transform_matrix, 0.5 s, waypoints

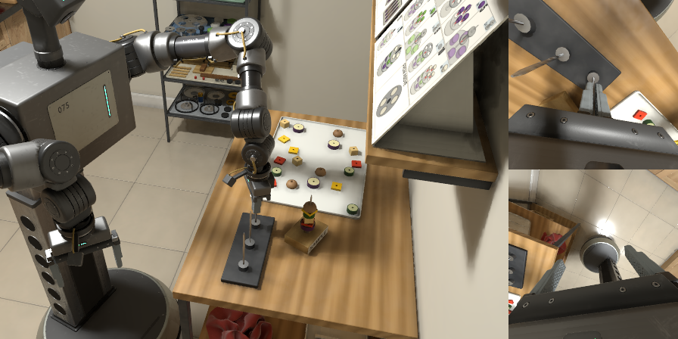R 402 -309 224, 0 0 -100, -57 -82 0, 110. L 551 161 88, 0 0 -100, -69 73 0, 4. Base. Camera 1005 -741 1053, -35 69 -63, 88 48 3
right matrix: 0.820 -0.573 0.000 0.402 -0.573 -0.820 0.001 -0.309 -0.001 -0.001 -1.000 0.224; gripper: 0.110
left matrix: -0.728 -0.686 0.002 0.551 -0.686 0.728 0.000 0.161 -0.001 -0.001 -1.000 0.088; gripper: 0.004
base: 0.000 0.000 0.000

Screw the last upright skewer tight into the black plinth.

left matrix: -0.963 -0.269 0.001 0.551 -0.269 0.963 0.000 0.162 -0.001 0.000 -1.000 0.089; gripper: 0.000
